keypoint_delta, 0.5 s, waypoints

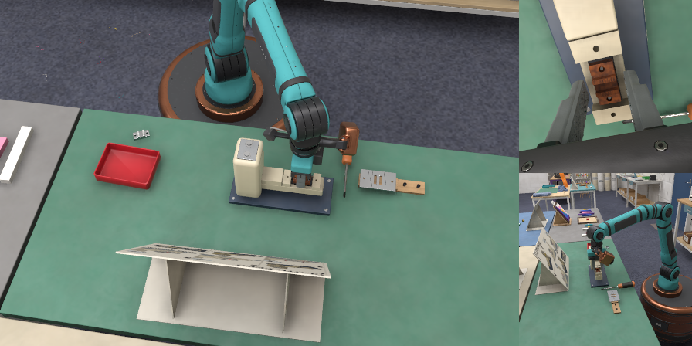R 82 1207 791, 0 100 0, 15 0 99, 36. Camera 1295, -2 83 55, 100 2 0

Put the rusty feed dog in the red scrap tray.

R500509500501499504501499495
